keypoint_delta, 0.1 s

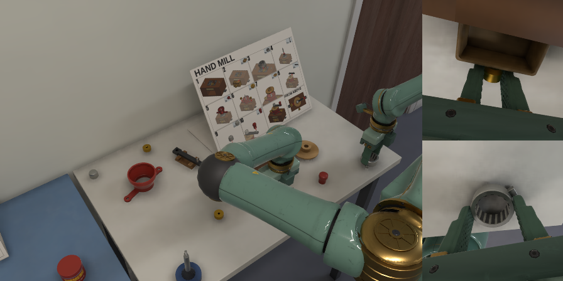R 476 905 875, 0 100 0, 75 0 66, 52. L 162 903 728, -1 100 0, 82 0 57, 21. Base. Camera 1731, -2 69 73, 100 2 0

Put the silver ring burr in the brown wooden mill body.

R500500500507501507492501494 L482499525483501489517501513 B500500500
